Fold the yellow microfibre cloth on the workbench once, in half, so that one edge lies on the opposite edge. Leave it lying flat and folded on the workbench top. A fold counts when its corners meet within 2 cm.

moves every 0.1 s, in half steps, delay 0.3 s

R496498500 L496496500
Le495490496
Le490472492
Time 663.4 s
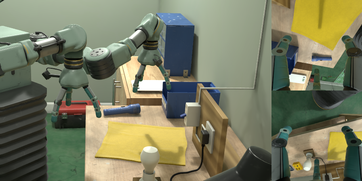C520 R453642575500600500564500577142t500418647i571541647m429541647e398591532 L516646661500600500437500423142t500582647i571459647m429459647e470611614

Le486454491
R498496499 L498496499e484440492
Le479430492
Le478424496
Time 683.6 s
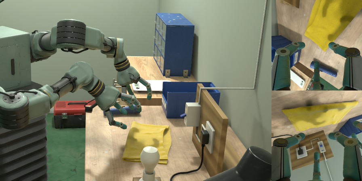C520 R497659611570568522535441573074t500455646i539523646m461522647e412630546 L506662661542591507447530421074t500545647i539478647m461478647e447584602

R614546492 L618548543e596552558
R613558490 L617560542e594564562
R600570491 L603572539
R583576491 L586578533
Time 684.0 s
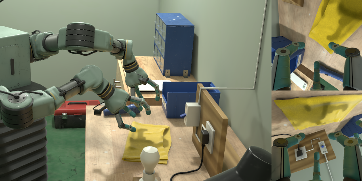C520 R508662611569569522535441573074t500455646i539523646m461522647e415632552 L517665665541591507447530421074t500545647i539478647m461478647e456588606

R556574494 L560574523
R536568496e515498568 L539566515
R516552498e512484541 L519552507
R504534495e509478521 L507536503
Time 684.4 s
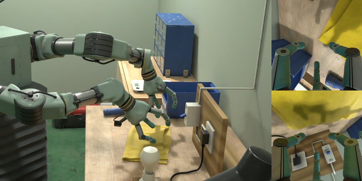C520 R527674609569569523535441573074t500455646i539523646m461522647e421636571 L536678672541591507447530421074t500545647i539478647m461478647e471601617

L501520503
R495506496 L497508501
hold
Lt500499500
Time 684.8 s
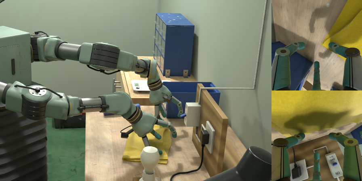C520 R530682609569568523535441573074t500455646i539523646m461522647e422634575 L540686673541591507447530421074t500545647i539478647m461478647e474607618

hold
hold
R494498500 L497500501
hold
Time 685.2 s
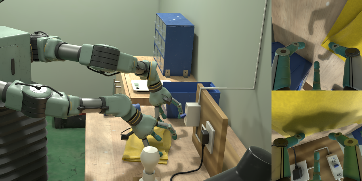C520 R531684609570568522535441573074t500455646i539523646m461522647e422634575 L540687673542591506447530421074t500545647i539478647m461478647e474608619

R494500493
R492498486 L497500501
R491498477
R491496473
R491496473
R491496479
R492496486
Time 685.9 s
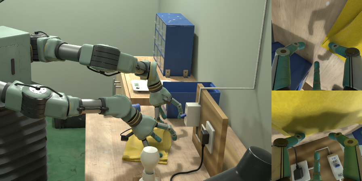C520 R530684606570568522535441573074t500455646i539523646m461522647e422634573 L540687673541591506447530420074t500545647i539478647m461478647e474608619

Rt500499501
Lt500501500
hold
hold
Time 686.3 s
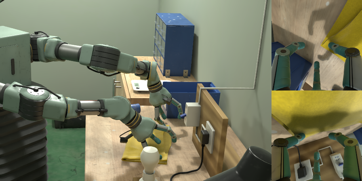C520 R530684603570568522535441573074t500455646i539523646m461522647e421634571 L540687673541591506447529420074t500545647i539478647m461478647e474608619

hold
hold
R492498499
hold
Rt500498499
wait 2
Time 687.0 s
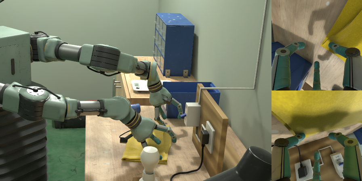C520 R530684603570568522535441573074t500456647i539523646m461522647e421634570 L540687673541591506447529420074t500545647i539478647m461478647e474608619

R496496500
hold
R496494500 L498498499
R494484500 L497488501
R492470499t500499501 L496474500
R483448500t500499501 L485450501
R469428503t500501500 L470428501e484442492
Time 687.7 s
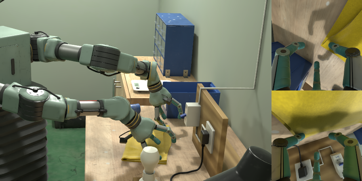C520 R529684603570568522535441573074t500455646i539523646m461522647e421634570 L540687673541591506447529420074t500545646i539478647m461478647e474608619

R440414507t500501500 L442412506e472422485
R410406511 L413404510t500499500
R386410512e460454397 L389408511
R371414513e457470404 L375414514
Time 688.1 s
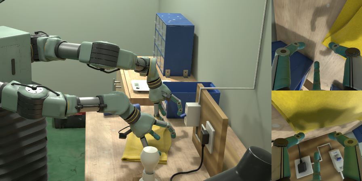C520 R528678603570568522535441573075t500454647i539523646m461522647e421630566 L539682673541591507447530421074t500546647i539478647m461478647e473604618

R363426516e452500413 L366426515
R361438516e455514427 L363440516
R377454515e461530445 L377456515
R398468510e470528461 L398470510
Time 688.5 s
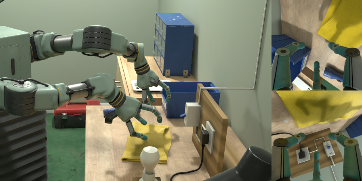C520 R510663605570568522535441573074t500455647i539523646m461522647e413622547 L522666675542590507447530421074t500545647i539478647m461478647e463586614

R433482507e483518478 L433482507
R464490504 L464490504
hold
hold
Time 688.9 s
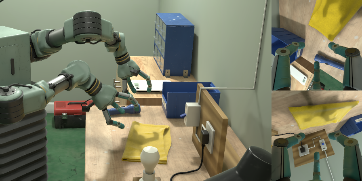C520 R493656607570568522535441573074t500455647i539523646m461522647e409625540 L505660677542590507447530421074t500545647i539478647m461478647e458578613

hold
hold
hold
hold
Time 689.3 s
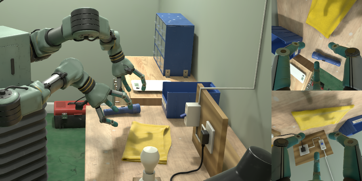C520 R490655607570568522535441573074t500455647i539523646m461522647e408625538 L501659677542591507447530421074t500545647i539478647m461478647e457576613

hold
hold
hold
hold
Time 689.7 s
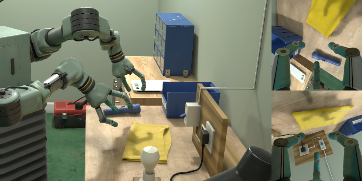C520 R489655607570568522535441573074t500455647i539523646m461522647e408625538 L501659677542591507447530421074t500545647i539478647m461478647e457576613

R497496501
hold
hold
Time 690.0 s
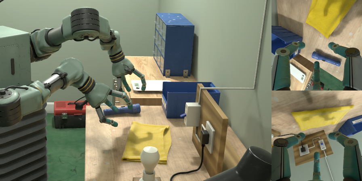C520 R489655607570568522535441573074t500455647i539523646m461522647e408625538 L501659677542591507447530421074t500545647i539478647m461478647e457576613

hold
hold
hold
hold
hold
hold
R498498499
done
